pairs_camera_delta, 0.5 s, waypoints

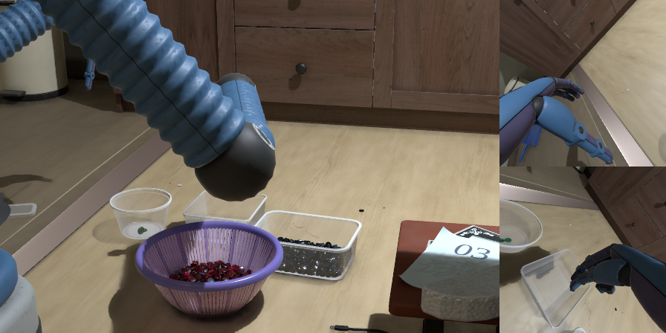R -46 25 1803, 2 94 34, -6 -33 94, 4, tips 15 33 144, 22 47 143, 6 57 142, -9 32 71. L -346 -204 1935, 2 94 34, -28 33 -90, 116, tips 15 27 139, 23 -111 142, 6 -111 142, -11 -112 137. Camera 781, -2 -94 -35

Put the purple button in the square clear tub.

R: position x=-6 y=+89 z=+42 rotation rx=+0.2 ry=+0.1 rz=-0.4 grip=-4 thumb thumb_x=+1 thumb_y=+1 thumb_z=+0 index index_x=-1 index_y=-6 index_z=-2 middle middle_x=+0 middle_y=+0 middle_z=+0 ring ring_x=+0 ring_y=+0 ring_z=+0 | L: position x=+0 y=+0 z=+0
